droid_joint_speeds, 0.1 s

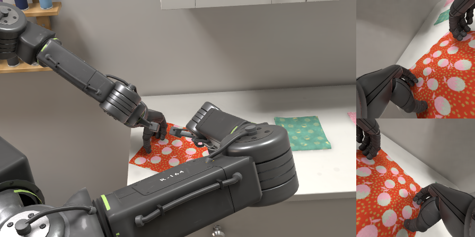R joints 94 25 -117 88 -123 42 -113, 603 -55 862, 0 0 -100, 95 31 0, 44, tips 13 11 104, 18 68 105, 3 68 105, -10 68 102, -23 70 91. L joints 96 29 -120 104 48 -67 105, 553 110 862, 0 0 -100, -97 -24 0, 44, tips 13 -11 105, 18 -67 105, 3 -67 105, -10 -68 102, -23 -70 91. Torso joints 696. Camera -63 -586 1606, 57 57 -59, 68 -73 -4

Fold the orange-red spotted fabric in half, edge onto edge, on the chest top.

[0.00, 0.00, 0.00, 0.00, 0.00, 0.00, 0.00, 0.50, -0.001, 0.032, 0.000, 0.000, -0.038, -0.001, 0.000, -0.024, 0.003, 0.000, -0.029, 0.000, -0.001, -0.041, 0.000, 0.00, 0.00, 0.00, 0.00, 0.00, 0.00, 0.00, 0.50, -0.001, -0.028, -0.001, -0.001, 0.035, -0.001, 0.000, 0.021, 0.000, 0.000, 0.028, 0.000, 0.004, 0.035, 0.002, 0.000]
